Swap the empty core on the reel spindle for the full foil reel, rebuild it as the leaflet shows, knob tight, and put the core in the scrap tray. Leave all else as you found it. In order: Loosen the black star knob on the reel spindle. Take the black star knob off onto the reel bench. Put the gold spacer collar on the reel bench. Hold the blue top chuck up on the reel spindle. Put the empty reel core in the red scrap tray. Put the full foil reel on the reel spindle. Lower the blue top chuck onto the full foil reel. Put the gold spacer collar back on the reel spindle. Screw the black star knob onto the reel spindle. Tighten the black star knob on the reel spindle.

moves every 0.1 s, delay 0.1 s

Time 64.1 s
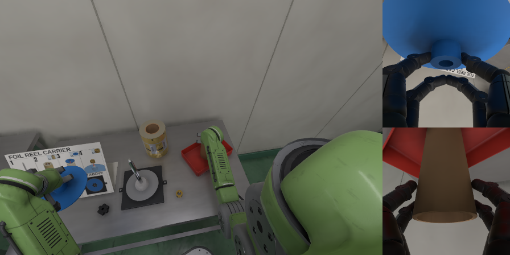C548 R524687395505581558400500508080t518449647i518545646m482546647r482449646e534643282 L382637311462581544424500434034t519525646i518474646m482495640r482505640e438636235

Ri500506500m500505500r500497500
Rr500501500
Rt500501500r500503500
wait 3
R500487499
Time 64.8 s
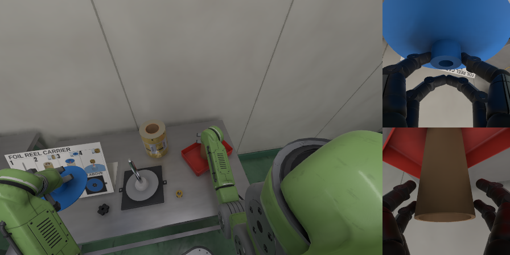C548 R525687395505581558400500508088t518448647i518552646m482553647r482447646e534643282 L382637311462581544424500434034t519525646i518474646m482495640r482505640e438636234

R500473499t500502500i500497500m500497500r500503500
R500460499500498499500t500504500i500495500m500495500r500505500e499497507
R500455499500494497500t500504500i500495500r500505500e498496510
R495454500500484492500t500503500i500495500m500495500r500505500e498494511
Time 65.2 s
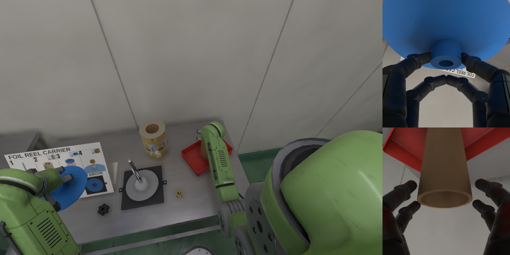C548 R524678395504581558400500507084t518450647i518550646m482550647r482450646e534642283 L382637311462581544425500434034t519525646i518474646m482495640r482505640e438636234

R487458500500473487500t500502500i500496500m500495500r500505500e497492512
R472471500500466484500t500502500i500497500e494494512
R460483501500465483500t500503500e491495512
R451491501501465484500t500503500e488495513
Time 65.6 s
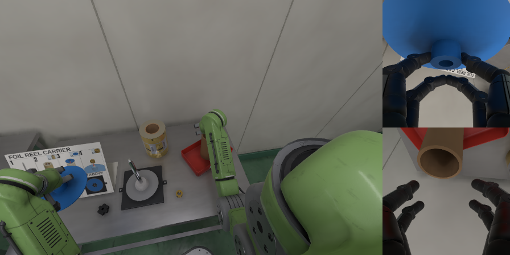C548 R518662395498581559405516474076t518453647i518545646m482545647r482455646e533640287 L382637311462581544424500434034t519525646i518474646m482495640r482505640e438636235

R448495501501465484500t500504500i500491500m500492500r500509500e486495513
R445498500501465484500t500501500i500499500m500499500r500501500e484494515
R444500500500464484500i500501500m500501500r500498500e482492517
R444501500500464484500r500496500e480491519
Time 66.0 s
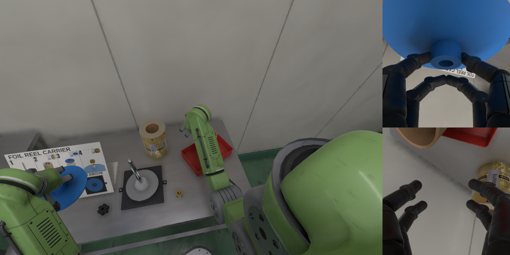C548 R497659396488582556435536434067t518457647i518540646m482540647r482460646e527637293 L382637311462581544425500434034t519525646i518474646m482495640r482505640e438636235

R445503501501465484500m500502500e478491520 Le499499502
R445505501501465484500
R446507500501465484500
R448509500500466485500
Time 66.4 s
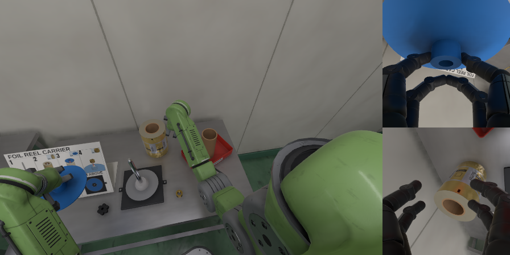C548 R474661396482585549485547413071t518456647i518543646m482543647r482457646e518633301 L382636311462581544425500434034t519525646i518474646m482495640r482505640e438636235

R451511500500468486500
R460509500501474489500
R472507500501481492500 Lt500469487i500546474
R487503499501490496500
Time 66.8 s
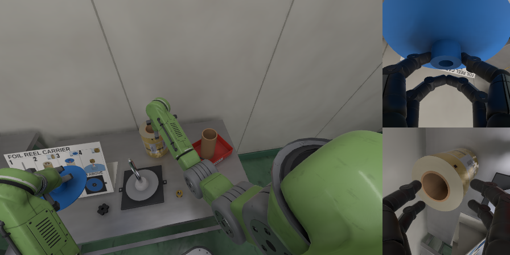C548 R454665396480589540533545417071t518456647i518543646m482544647r482456646e508626308 L382636311462581544425500434034t519525646i518474646m482495640r482505640e439636234

hold
R502499499
hold
R501501500
